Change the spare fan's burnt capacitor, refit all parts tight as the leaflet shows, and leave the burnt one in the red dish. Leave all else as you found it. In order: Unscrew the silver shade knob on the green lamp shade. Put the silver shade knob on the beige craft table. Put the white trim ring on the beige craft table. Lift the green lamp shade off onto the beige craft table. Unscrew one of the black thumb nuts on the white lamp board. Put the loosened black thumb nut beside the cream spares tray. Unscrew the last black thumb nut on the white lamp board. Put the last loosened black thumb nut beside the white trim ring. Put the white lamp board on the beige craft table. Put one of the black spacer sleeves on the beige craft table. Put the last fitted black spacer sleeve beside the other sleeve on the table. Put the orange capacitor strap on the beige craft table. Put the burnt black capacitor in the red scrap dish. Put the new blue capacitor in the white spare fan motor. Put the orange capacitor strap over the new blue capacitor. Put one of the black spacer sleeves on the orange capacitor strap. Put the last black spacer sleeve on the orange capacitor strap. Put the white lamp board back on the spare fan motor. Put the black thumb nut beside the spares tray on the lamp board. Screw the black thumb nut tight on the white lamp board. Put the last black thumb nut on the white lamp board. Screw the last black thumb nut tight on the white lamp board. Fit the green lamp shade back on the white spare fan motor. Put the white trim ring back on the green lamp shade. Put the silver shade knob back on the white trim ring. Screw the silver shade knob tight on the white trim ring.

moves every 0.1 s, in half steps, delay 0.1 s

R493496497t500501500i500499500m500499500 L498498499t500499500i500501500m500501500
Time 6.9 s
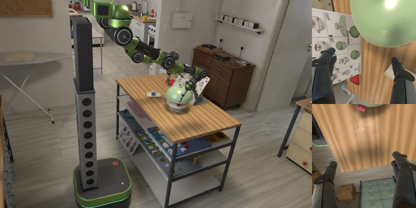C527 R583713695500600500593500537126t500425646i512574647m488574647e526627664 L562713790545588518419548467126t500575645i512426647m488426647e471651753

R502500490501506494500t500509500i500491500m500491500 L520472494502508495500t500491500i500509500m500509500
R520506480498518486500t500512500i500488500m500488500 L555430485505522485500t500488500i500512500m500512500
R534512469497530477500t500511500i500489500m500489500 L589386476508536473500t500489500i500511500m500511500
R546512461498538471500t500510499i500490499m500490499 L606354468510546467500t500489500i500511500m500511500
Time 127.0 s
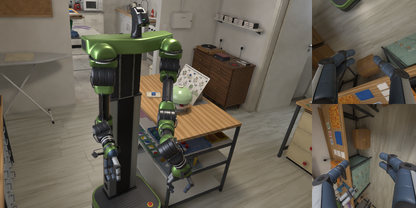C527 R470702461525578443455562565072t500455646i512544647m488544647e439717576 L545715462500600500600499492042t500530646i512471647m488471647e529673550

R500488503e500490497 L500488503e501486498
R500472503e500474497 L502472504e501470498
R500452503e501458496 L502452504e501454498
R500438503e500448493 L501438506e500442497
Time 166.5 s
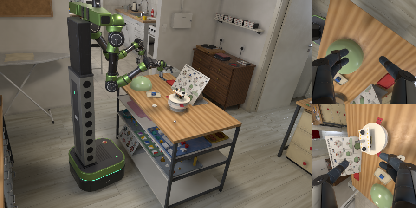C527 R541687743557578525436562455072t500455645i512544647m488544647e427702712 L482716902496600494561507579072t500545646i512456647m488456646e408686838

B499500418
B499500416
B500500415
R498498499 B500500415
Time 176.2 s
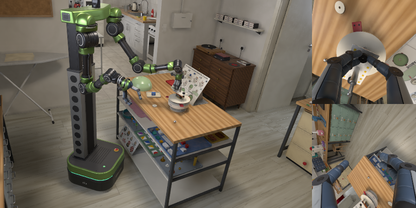C527 R480687623555578471425562522072t500455645i512544647m488544647e383702692 L567722767496600492547509588012t500515644i512487646m488485646e478682778

hold
hold
L500498500500496500500t500483493i500512495
Lm500513495
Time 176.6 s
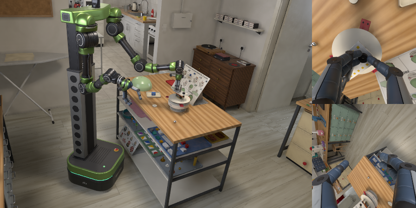C527 R480687623555578471425562522072t500455645i512544647m488544647e383702692 L566722767499600493520507598012t500515644i512487646m488484646e481679776

hold
Lt500487495i500509497m500510496
L500498500500502500500t500496499i500503499m500504499
L500498500500510500500t500501500i500499500m500499500
L502498499500540500500t500502500i500498500m500498500
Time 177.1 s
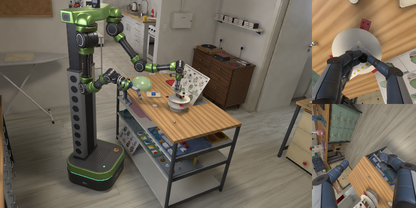C527 R480687623555578471425562522072t500455645i512544647m488544647e383702692 L566722767498600493519507598013t500516644i512487646m488484646e481679776

L502498499500576500500t500503500i500497500m500497500
L502498499500604500500i500497500m500497500
L500498500499616498500
L501498502499620498500
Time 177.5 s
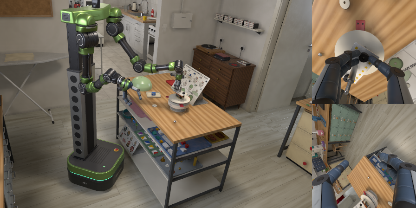C527 R480687623555578471425562522072t500455645i512544647m488544647e383702692 L567722766496600494549508587020t500519645i512483646m488481646e478681777

L498498501499622498500m500499500
L500498500499624498500i500497500m500499500
L500498500499618496500t500502500m500499500
L501498502499586496500m500499500
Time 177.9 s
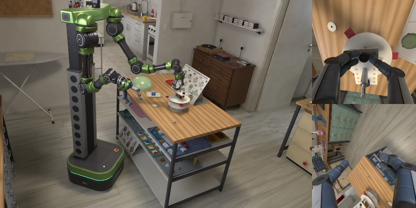C527 R480687623555578471425562522072t500455645i512544647m488544647e383702692 L567722766492600497592508538022t500520645i512482646m488480646e473686780

Li500498500
Lm500499500
Lt500501500
Lt500501501
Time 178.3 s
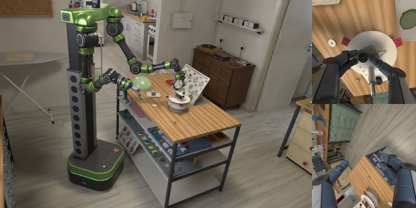C527 R480687623555578471425562522072t500455645i512544647m488544647e383702692 L567722766493600500600507502025t500522645i512479646m488479646e471687783

hold
Lt500498500i500503500m500504500
Lt500495500i500504500
L496498501500498500500m500505500
Lt500496500i500504500m500505500
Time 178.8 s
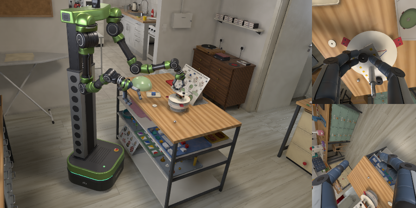C527 R480687623555578471425562522072t500455645i512544647m488544647e383702692 L567722766493600500600507502021t500520645i512481646m488482646e471687783

L496498499500496500500t500499500i500500501m500501500
L498498499500496500500t500490496i500507498m500507497
L498498501500488500500t500485493i500510496m500511495
L496498501500448500500t500490496i500507497m500507497
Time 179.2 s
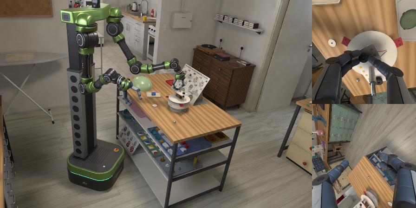C527 R480687623555578471425562522072t500455645i512544647m488544647e383702692 L567722766493600499600507504015t500517645i512485646m488484646e471687783

L496498501500402500500t500489496i500506498m500508497
L495496503500364500500t500487495i500508497m500511496
L497496503502346499500t500484493i500509496m500512495
L496496501502338499500t500481492i500511496m500514495
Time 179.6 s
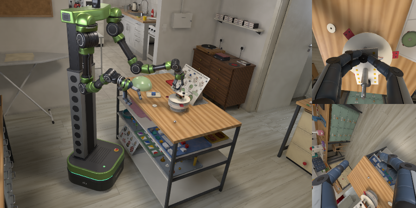C527 R480687623555578471425562522072t500455645i512544647m488544647e383702692 L567722767493600495586508551013t500516644i512486645m488485646e473686781

L496496501504344499500t500479490i500512495m500515494
L496496501504384499500t500479490i500513495m500516494
hold
hold
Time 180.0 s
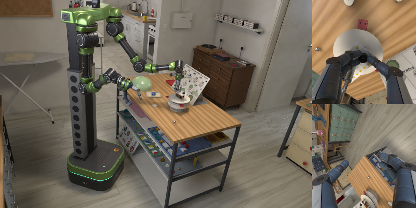C527 R480687623555578471425562522072t500455645i512544647m488544647e383702692 L567722767498600493527508596012t500515644i512486645m488485646e480680777

hold
L498496501500496500500
hold
hold
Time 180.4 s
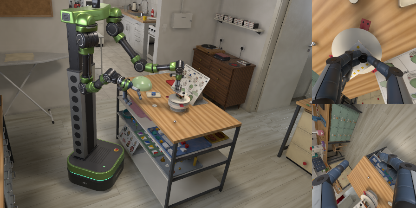C527 R480687623555578471425562522072t500455645i512544647m488544647e383702692 L567722767499600493520507598012t500515644i512486645m488485646e481679776

L500496500500502500500t500485494i500510496m500512495
L500496500500510500500t500495498i500503499m500504499
L500496500500540500500t500501500i500499500m500499500
L500496500500576500500t500502500i500498500m500498500
L500498500500604500500t500503500i500497500m500497500
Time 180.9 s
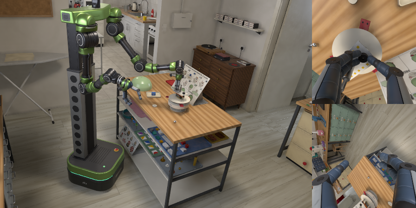C527 R480687623555578471425562522072t500455645i512544647m488544647e383702692 L567722767498600493525507597015t500517644i512485646m488484646e481679776

L500498500500616500500
L500498500499620498500
L498498501499622498500
L498498501499624498500i500498500m500499500
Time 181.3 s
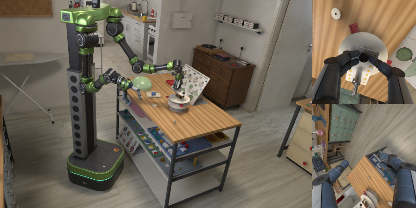C527 R480687623555578471425562522072t500455645i512544647m488544647e383702692 L567722766493600495574508566020t500520644i512482646m488481646e475684779

L500498500499618496500t500501500m500498500
L500498500499586496500
hold
L501498502499520498500t500501501i500499501
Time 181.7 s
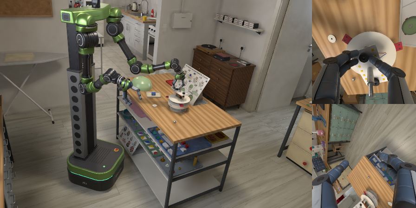C527 R480687623555578471425562522072t500455645i512544647m488544647e383702692 L567722766492600499599508510023t500520644i512481646m488480646e471687782

Lt500502501i500498501
hold
Lm500499500
Lt500497500i500504500m500503500
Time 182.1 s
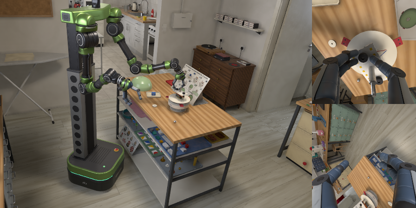C527 R480687623555578471425562522072t500455645i512544647m488544647e383702692 L567722766493600500600507501026t500522645i512479647m488479646e471687783

L496500501500498500500t500496500i500505500m500504500
Lt500496500i500505500
L496500501500496500500t500496500i500504500m500504500
Lt500498499i500502499m500501500
L498498501500496500500t500488495i500509496m500509497
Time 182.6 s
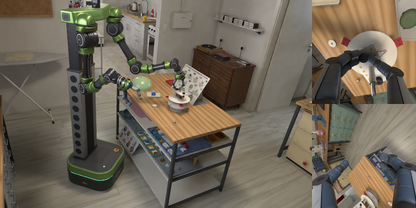C527 R480687623555578471425562522072t500455645i512544647m488544647e383702692 L567722766493600500600507502018t500518645i512484647m488483646e471687783

L498498501500488500500t500479490i500516493m500516494
L496498501500448500500t500478489i500517493m500517493
L496496501500402500500t500481492i500514495m500515494
L494496502500364500500t500485494i500510496m500513495
